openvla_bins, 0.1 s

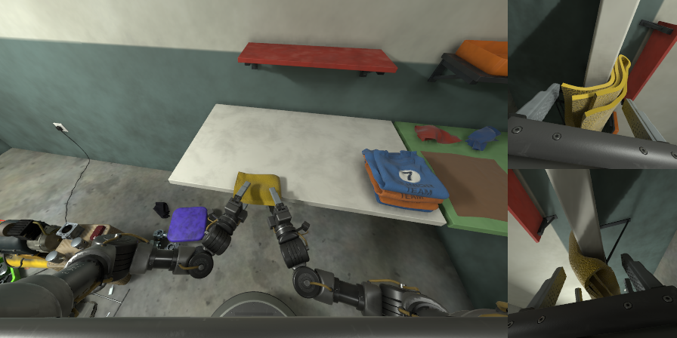R 68 112 697, -27 -71 65, 0 67 74, 88. L -26 95 717, 46 -66 59, 1 -66 -75, 100. Base. Head 0 49. Camera 1391, 0 -66 -75

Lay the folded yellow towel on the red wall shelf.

128 127 129 128 128 128 203 129 126 129 128 128 128 231 128 128 128 128 128
